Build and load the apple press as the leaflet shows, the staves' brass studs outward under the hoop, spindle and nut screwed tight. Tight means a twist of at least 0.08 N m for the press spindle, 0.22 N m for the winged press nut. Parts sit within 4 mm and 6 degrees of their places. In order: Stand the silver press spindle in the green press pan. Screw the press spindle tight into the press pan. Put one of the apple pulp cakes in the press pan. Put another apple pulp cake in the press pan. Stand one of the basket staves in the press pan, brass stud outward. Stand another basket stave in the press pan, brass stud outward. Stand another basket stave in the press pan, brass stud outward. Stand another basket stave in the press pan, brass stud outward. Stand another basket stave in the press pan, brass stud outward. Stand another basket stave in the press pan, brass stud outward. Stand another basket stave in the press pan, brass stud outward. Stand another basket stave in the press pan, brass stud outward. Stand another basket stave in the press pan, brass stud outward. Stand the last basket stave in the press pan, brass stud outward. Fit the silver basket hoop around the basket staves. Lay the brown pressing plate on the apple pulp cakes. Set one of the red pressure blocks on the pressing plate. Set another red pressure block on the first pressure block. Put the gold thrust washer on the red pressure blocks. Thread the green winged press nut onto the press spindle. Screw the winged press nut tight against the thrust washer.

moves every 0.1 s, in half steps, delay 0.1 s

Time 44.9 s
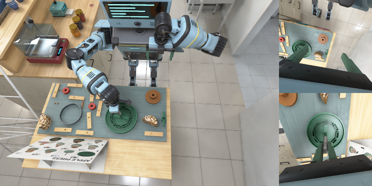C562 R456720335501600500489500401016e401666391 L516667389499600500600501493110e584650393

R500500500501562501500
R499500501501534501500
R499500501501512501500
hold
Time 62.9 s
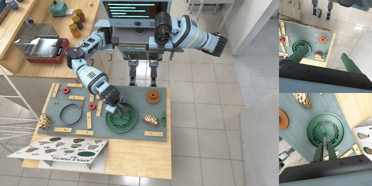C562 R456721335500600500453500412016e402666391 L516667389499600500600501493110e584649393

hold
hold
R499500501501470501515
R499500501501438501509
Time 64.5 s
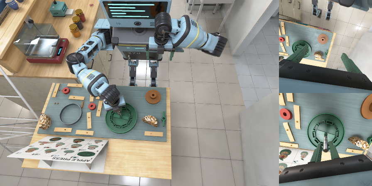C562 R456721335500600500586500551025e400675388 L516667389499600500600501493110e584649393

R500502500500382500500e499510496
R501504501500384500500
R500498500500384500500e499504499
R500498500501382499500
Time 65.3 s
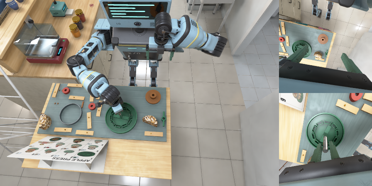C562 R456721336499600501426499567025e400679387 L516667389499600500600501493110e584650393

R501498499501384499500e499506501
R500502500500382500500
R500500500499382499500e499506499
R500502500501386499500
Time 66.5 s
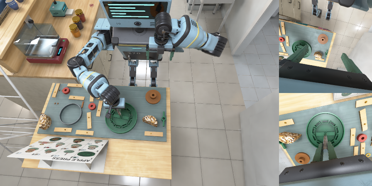C562 R456721336500600500406500534016e400680387 L516667389499600500600501493110e584650393

R499502499500618503500e498492504
R499502499500616503500
R497502500500616503500e501488501
R497502500500618503500
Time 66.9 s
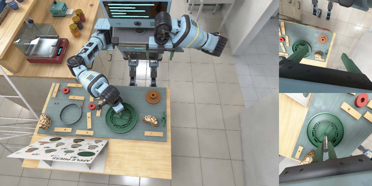C562 R456721335500600500466500594016e400678388 L516667389499600500600501493110e584650393

R497502500500618503500
R497502500500616503500e503490500
R499502501501616501500
R499502501501618501500e504486502 Le500500500
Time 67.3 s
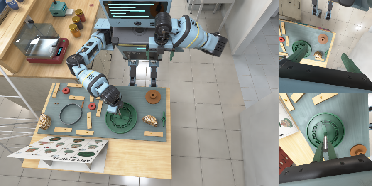C562 R456721335500600500541500591016e400677388 L516667389499600500600501493110e584649393

R499502501501618501500
R499502501501616501500
R499502501501616501500e506488500
R499502501501618501500
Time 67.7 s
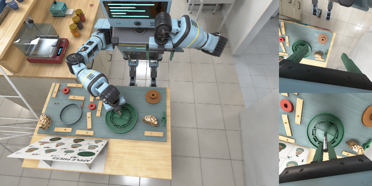C562 R456721335500600500599500516016e400674389 L516667389499600500600501493110e584650393

R499502501501618501500e503486503
R499502501501616501500
R499502501501616501500
R499502501501616501500e505484503
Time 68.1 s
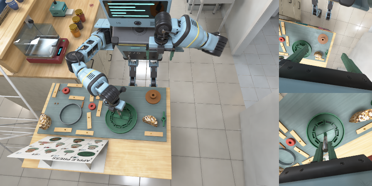C562 R456721335500600500575500434016e400672389 L516667389499600500600501493110e584649393

R499502501501618501500
R499502501501618501500
R499502501501616501500e505484503
R499502501501612501500
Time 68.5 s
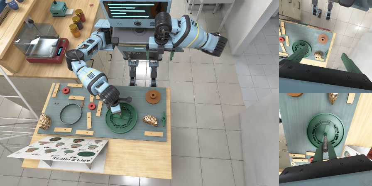C562 R456721335500600500508500400016e401668390 L516667389499600500600501493110e584649393

R499502501501598501500
R499502501503576503500
R499502501501542501500
R499502501501514501500
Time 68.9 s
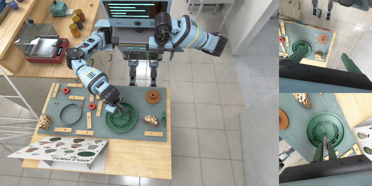C562 R456721335500600500453500412016e402667391 L516667389499600500600501493110e584649393

hold
hold
R499502501501474501515e503498500
R499504501501446501509
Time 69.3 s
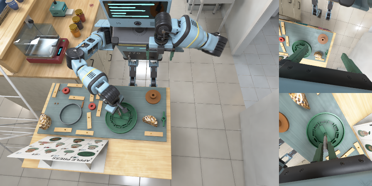C562 R455722336500600500464500407029e402666391 L516667389499600500600501493110e584649393

R500502500500424500500
R500500500501410499500
R500498500501402499500e499512496
R500500500500402500500
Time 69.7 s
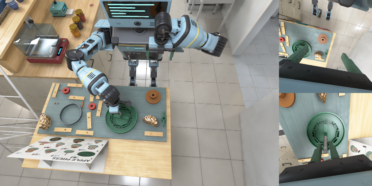C562 R455722336500600501521501402025e401669390 L516667389499600500600501493110e584650393

R501498499500402500500e499508499
R500500500501402499500
R500500500501402499500
R500502500500406500500e500508497
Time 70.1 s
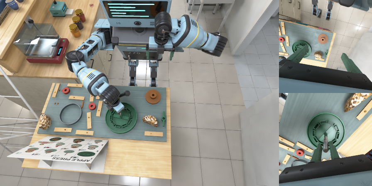C562 R455722336500600501582501442025e401672389 L516667389499600500600501493110e584649393

R500500500500420500500
R501500501500442500500
R500500500500488500500
R500502500500536500475
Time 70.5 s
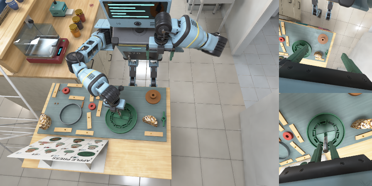C562 R456722336499600500598501478025e400673389 L516667389499600500600501493110e584650393

R500500500500572500500e504486502
R500500500500592500500
R497498500500598500500
R497498500500598503500
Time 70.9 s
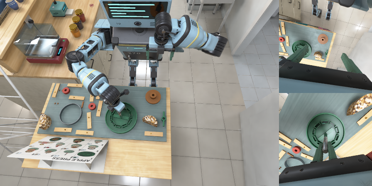C562 R456722336500600500566500425016e401671389 L516667389499600500600501493110e584649393

R497498500500598503500e505484503
R497498500500598503500
R497498500501598501500
R499500501501598501500e504486504
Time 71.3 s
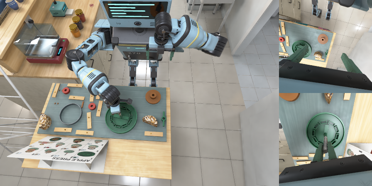C562 R456722335500600500490500400016e401669390 L516667389499600500600501493110e584649393

R499500501501584501500
R501500501501564501500
R501500501501536501500
hold
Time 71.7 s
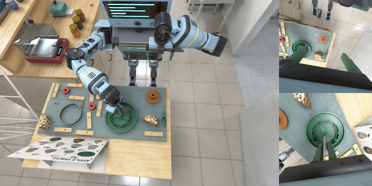C562 R456722335499600500454500411016e402667390 L516667389499600500600501493110e584649393

R500500500501504499500
hold
R500500500500500500515
R500500500500500500510
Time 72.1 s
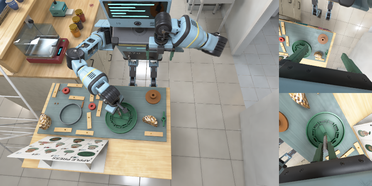C562 R456722336499600500453500412017e402667390 L516667389499600500600501493110e584649393

hold
hold
R500496500
R500480500
R500464500
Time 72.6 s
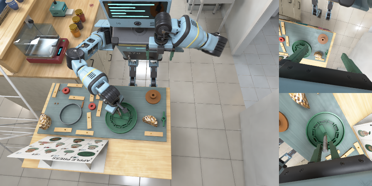C562 R455720335499600500453500412026e402666391 L516667389499600500600501493110e584649393

R501456499e509474508
R497456500500502500500
R470462500497516497500
R438472499493528495500
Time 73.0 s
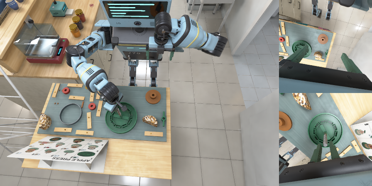C562 R453711335500600499448500414026e401662393 L517667389499600500600501493110e584649393

R405484499492530494500e427488538
R385498501493528495500e421486549
R377506503496524496500e422496551
R377510503496520496537e425510548
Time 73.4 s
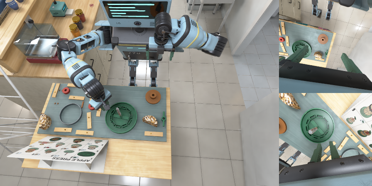C562 R430709336504600494432498427026e385660403 L516667389499600500600501493110e584649393

R375514501495520497500e428520545
R375516501496518498500e435524544
R375520501496518498500e444524542
R375522501496518498500e450528540
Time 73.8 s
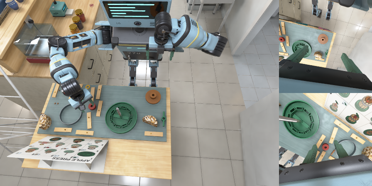C562 R406712336505599490423497436063e370665412 L516667389499600500600501493110e584649393

R378520502496516498500e457526539
R378524502497516497500e464524535
R377522500497516497500
R377524500496518498500
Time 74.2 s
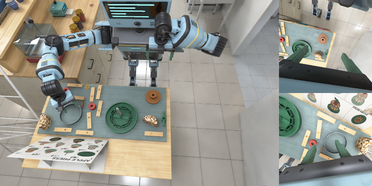C562 R376718336506599486415498448063e362670420 L516666389499600500600501493110e584649393

R378528502496518498500
R378530502495518497500e485522513
R378532502495520497500
R380534500493522498500
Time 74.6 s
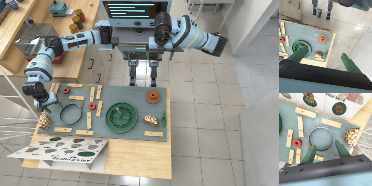C562 R349724337506598482408499461063e358676422 L516667389499600500600501493110e584650393

R390536499493524498500
R404538500495524497500
R432534499495524497500
R460530498496522498500
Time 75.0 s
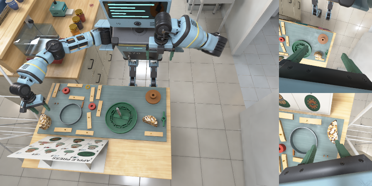C562 R328732337506597477403500478063e359682419 L516667389499600500600501493110e584650393

R482518498496514498500
R493508498497506500500
hold
hold
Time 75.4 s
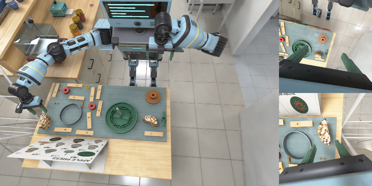C562 R325735337504597475401500484063e359684419 L516667389499600500600501493110e584649393

hold
R503518492
R505534485499498501500
R504542483
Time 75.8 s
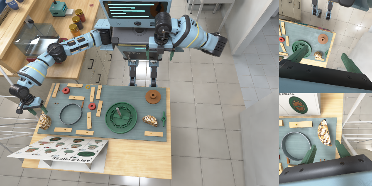C562 R326739335504597475401500484063e360686417 L516667389499600500600501493110e584650393

R501538486
R502534490e509512486
R500528494499500501460e503506495
R500516497500500500460
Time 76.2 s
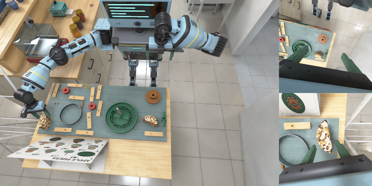C562 R326746333504596474401499483056e361689415 L516667389499600500600501493110e584649393

R500506500500500500460
R500502500500500500460
R500502500500500500490
R500502500500500500490
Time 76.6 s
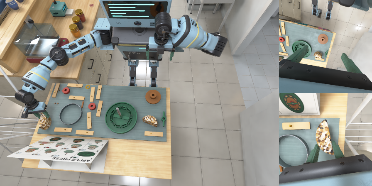C562 R326747333504596474401500483041e361689414 L516667389499600500600501493110e584649393

R500502500500500500490
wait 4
R500478500
R501456499500496503500
R506448497500472508500
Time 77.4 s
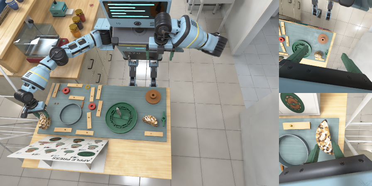C562 R326742333503597474402499482041e361687415 L516667389499600500600501493110e584649393

R513454499502448517500
R523458498503434521500
R534462496503430521500
R548466494505428520500e501472507
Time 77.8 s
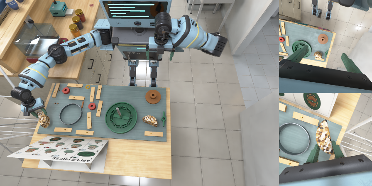C562 R332733332500598478425485435041e361683416 L516667389499600500600501493110e584649393

R560468492506428519500e504472507
R570470491506428519500e504472502
R578476492508430517500
R587472489508428517500
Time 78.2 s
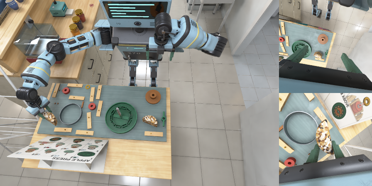C562 R348727330496598482472482406041e362677416 L516666389499600500600501493110e584649393

R595478490508428517500
R603480489509428516500
R607482488510428515500e528476475
R610486488512428513500
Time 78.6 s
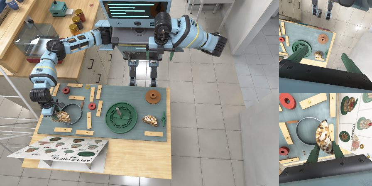C562 R368723328493599486522488403041e366673413 L516667389499600500600501493110e584649393

R614488489512428513500
R617492490512428513500
R618494488511428512500e551484458
R618496488513428512500e561484454
